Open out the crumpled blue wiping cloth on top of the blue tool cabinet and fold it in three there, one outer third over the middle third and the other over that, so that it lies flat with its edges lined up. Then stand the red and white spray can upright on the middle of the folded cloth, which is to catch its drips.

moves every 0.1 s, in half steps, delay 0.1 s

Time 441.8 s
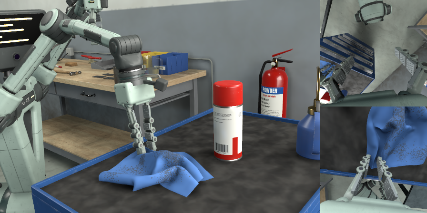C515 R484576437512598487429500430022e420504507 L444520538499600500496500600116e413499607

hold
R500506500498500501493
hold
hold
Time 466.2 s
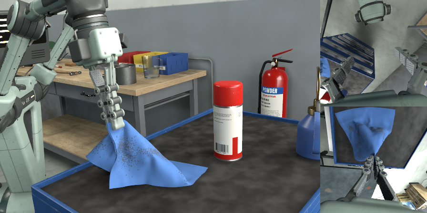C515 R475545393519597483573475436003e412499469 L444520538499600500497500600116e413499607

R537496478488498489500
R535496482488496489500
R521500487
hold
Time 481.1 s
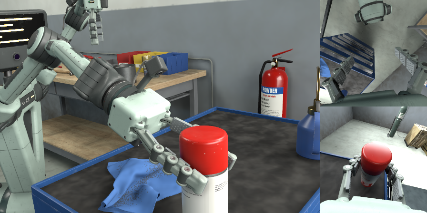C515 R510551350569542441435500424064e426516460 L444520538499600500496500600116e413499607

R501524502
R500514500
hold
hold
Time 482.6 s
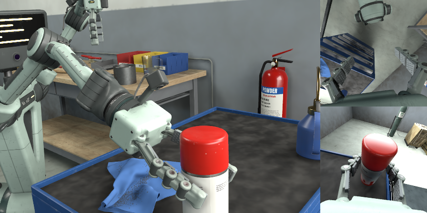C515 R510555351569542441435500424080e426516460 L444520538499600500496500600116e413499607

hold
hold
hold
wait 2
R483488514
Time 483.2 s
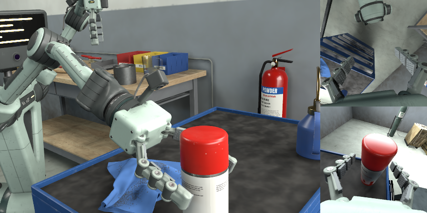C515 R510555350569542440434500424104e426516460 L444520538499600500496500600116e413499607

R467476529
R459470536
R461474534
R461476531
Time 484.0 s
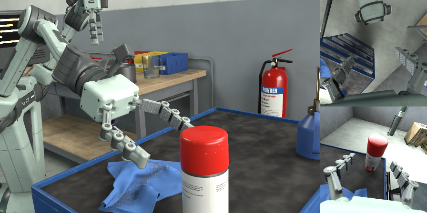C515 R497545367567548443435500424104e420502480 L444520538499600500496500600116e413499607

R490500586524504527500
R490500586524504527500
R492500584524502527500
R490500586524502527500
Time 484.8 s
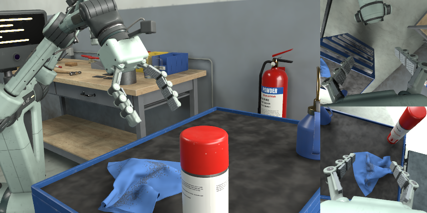C515 R492545405539585464432500426104e425507500 L444520538499600500496500600116e413499607

R499500517
hold
hold
R500502500e496494498
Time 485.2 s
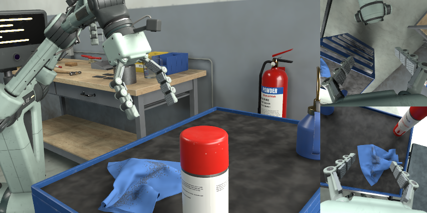C515 R491545409535588468432500426104e426507500 L444520538499600500497500600116e413499607

R498506501501500504500e496494495
R497520503504496507500e495494486
R500538506509490513500e492490473
R501548510513484518500e490486458
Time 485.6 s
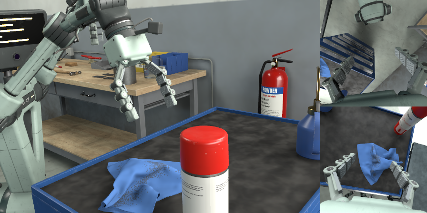C515 R491548410532590470434498425104e424505496 L444521538499600500496500600116e413499607

R500552516513480521500e485484449
R502548520513476521500e480484443
R505536524513472518500e477484440
R508524525512472514500e476484442
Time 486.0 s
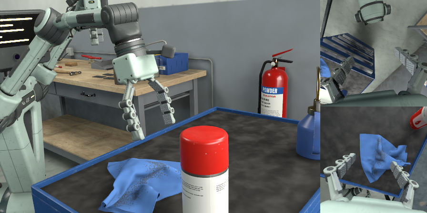C515 R492559414521596484448497415104e421502484 L444520538499600500496500600116e413499607

R508514522508474509500e475488447
R509504519507478505500e479492457
R506498513504486502500e484496469
R505498506501492502500e490496482
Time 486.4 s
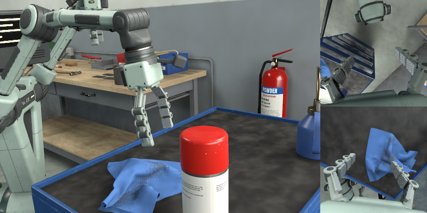C515 R494561418517598493465499406104e416500475 L444520538499600500496500600116e413499607

Re496498493
R500500500
hold
hold
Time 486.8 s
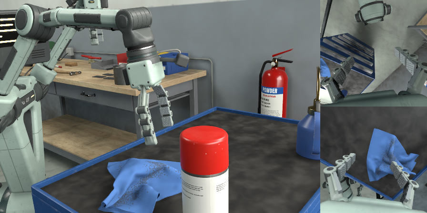C515 R494561419516598493467499406104e416500474 L444520538499600500496500600116e413499607

R500514500502500499460e506504510
R500530500502500499460e514508519
R500536500500500500460e518512521
R500534500e520512523
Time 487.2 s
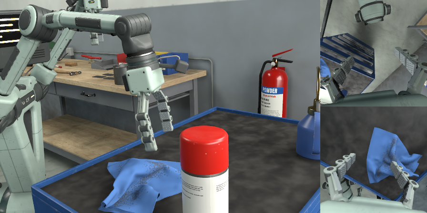C515 R494566419517598494467500406097e418501477 L444520538499600500496500600116e413499607

R500534500500500500460e520512523
R500532500500500500460e520514520
R500528500498500501461e516512518
R500522500e512510514
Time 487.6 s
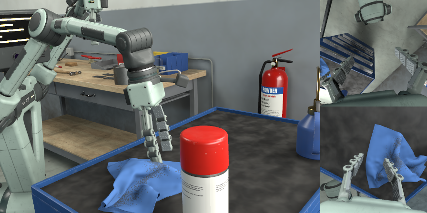C515 R494573419516598494467500406056e423504481 L444520538499600500496500600116e413499607

Re507506508
R500504500
hold
hold
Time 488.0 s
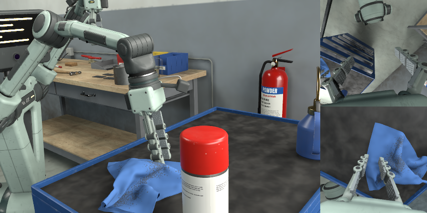C515 R494575419516598493467499406032e424505482 L444520538499600500496500600116e413499607

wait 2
R499502498
R499506498e507506508
R499508498e511508512
R500508500e508508509
Re504504505
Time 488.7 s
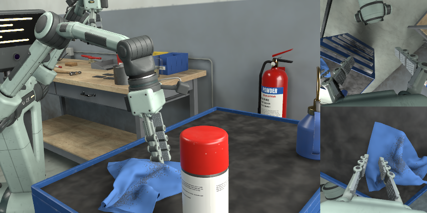C515 R494576418517598493467499406032e425506484 L444520538499600500497500600116e413499607

R499506498
R499506498500500500500
hold
R500506500500500500490
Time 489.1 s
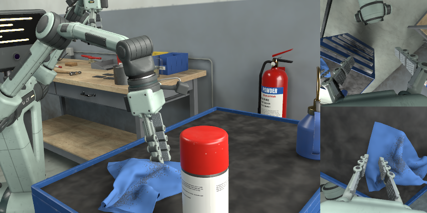C515 R494576418517598494467500406032e425506484 L444520538499600500496500600116e413499607

R500508500500500500490
R500508500500500500490
hold
R502508499500500503490
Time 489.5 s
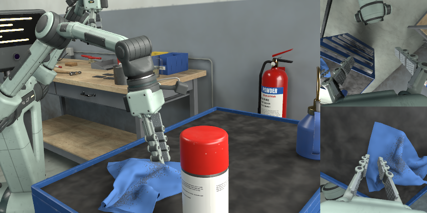C515 R494576419518598494467500406023e425506484 L444520538499600500496500600116e413499607

R502508499500500503490
hold
R499506498
hold
hold
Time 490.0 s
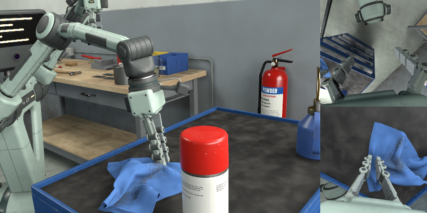C515 R494576419517598494467500406013e425507484 L444520538499600500496500600116e413499607

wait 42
R499508498500500500494
R499508498500500500494
R500508500500500500494
hold
hold
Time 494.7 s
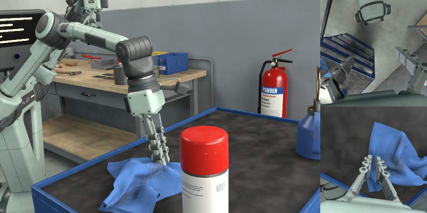C515 R494576419517598494467500406009e425506484 L444520538499600500496500600116e413499607

R500508497498500501495
hold
R500506500
hold
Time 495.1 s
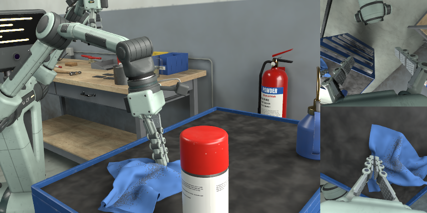C515 R494576419517598493467499406002e425506484 L444520538499600500496500600116e413499607

hold
R508490506
R519478515501502502500
R530480522500508500500
R534490524499516498500
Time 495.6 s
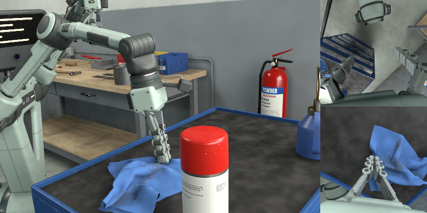C515 R497573421516598493465499406002e427508485 L444520538499600500496500600116e413499607

R535496525500520497500
R535498528500520497500
R535496528497520497500
R535496528497520497500
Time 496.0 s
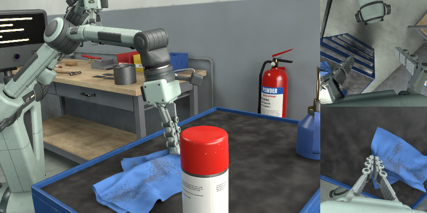C515 R503572426517598491454500411002e429511488 L444520538499600500496500600116e413499607

R537498527500520497500
R535498525500520497500
R537500521497522497500
R541502517497522497500
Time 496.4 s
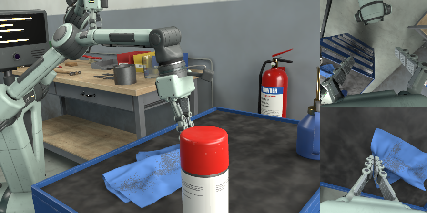C515 R512572432516598486439499421002e434517492 L444520538499600500496500600116e413499607

R542504514497522497500
R542504511497522497500
R542502514497522497500
R542504514497522497500
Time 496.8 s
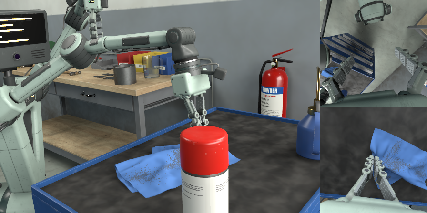C515 R521572436515597481426499433002e440525489 L444520538499600500496500600116e413499607

R542504514499522496500
R539504511499520496500
R529510509499512498500
R518518503
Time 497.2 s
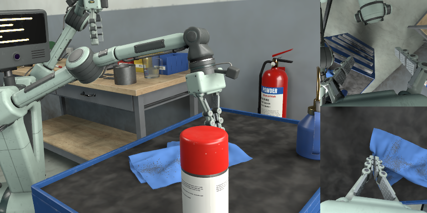C515 R530573438514596477416499445002e444535480 L444520538499600500496500600116e413499607

R508512501
R503502500502500499500
hold
R500500500
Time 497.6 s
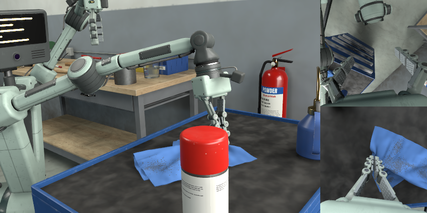C515 R531575439514596477416499446002e444537478 L444520538499600500496500600116e413499607

hold
hold
R501502502500500500530
R504506502
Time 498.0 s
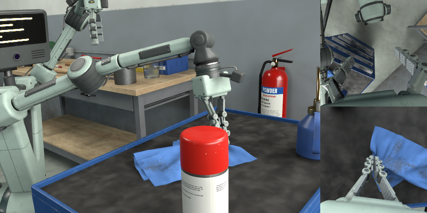C515 R531575439514596478416500446002e444537478 L444520538499600500496500600116e413499607

R508506503
R507504505e502544442
Re500536452
hold
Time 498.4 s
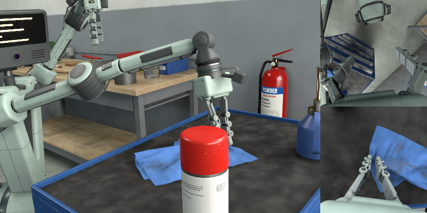C515 R533576440514596477416500446025e445544470 L444520538499600500496500600116e413499607

hold
hold
R500500497500500500500e501478531 L517508486494486505460e495498491
R497496497497500500500e498458558 L534516473488474511460e501500483
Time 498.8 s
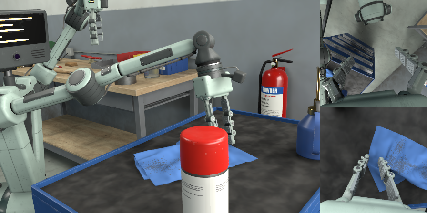C515 R533576440514596478416500446032e445542472 L444521538499600499495501600116e413498606

R497492497e497466548 L543520470485470513460e515510481
R499490498496500498500 L542518469485470513500
R499488496 L542518469484470512460
R499488498499500498500 L542518469484468512460
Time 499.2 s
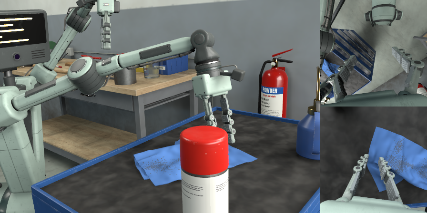C515 R532574439515596475416499446032e444537479 L453525531490599487472509595092e417502602

R497490497499500498500 L540518470485468510460
R497490497496500498500 L540518470485470510460
R497490497 L540518470484470512460
R499490498499500498500 L543518470484468512466
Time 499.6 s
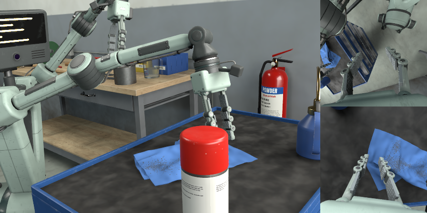C515 R532572438516595474416499446032e444534481 L462529524486595473449516584063e423507600

R497490497499500498500 L543518470486468512500
R497490497497500500500 L540516470486470512500
R497490497497500500500 L540516470484470512500
R497492497499500498500 L540518470484470512500
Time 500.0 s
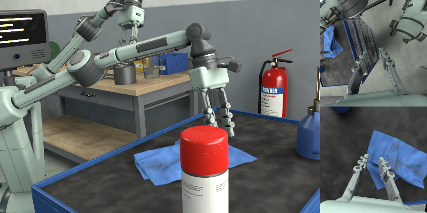C515 R531570438517595472416499446032e443533482 L470532519485591461431518570035e426510599

R496490498497500497500 L540518470485468510500
R497490497496500498500 L542516469485468510500
R500492494496502498500 L542516472484470512500
R505496488495502497500 L543518470484470512500
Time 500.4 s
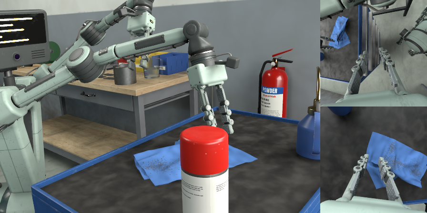C515 R531567437518594470416499446032e442531485 L481536511488583446413518546035e431516599

R508498485493502495500 L543518470484468512500
R507498483490502495500 L540516470485468513500
R508498482490502495500 L542516472486470512500
R510498484490502495500 L542518472485470510500
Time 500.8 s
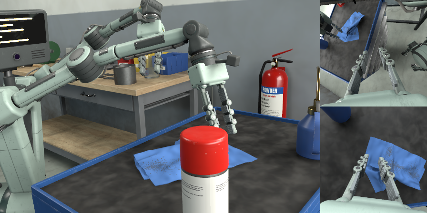C515 R532567434521591464415499448032e443531487 L490540504494575435403512522035e434520598

R510498481489502494500 L542518472484468512500
R508498482491502492500 L543518473484468512500
R508498482492502494500 L543518470485468510500
R510498481490502495500 L539520466485470510500
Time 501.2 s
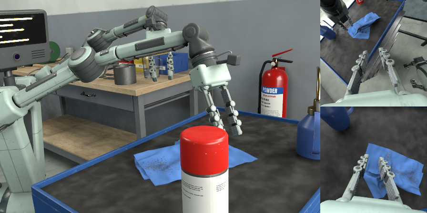C515 R534566430525587458414500449032e443532489 L500544498505567426400504497035e436524598

R510498481490502495500 L529530454487476506500e504508489
R510498484490502495500 L517540440489482499500
R508498485492502494500 L509544431488486495500
R507502486493502495500 L507546430486488496500
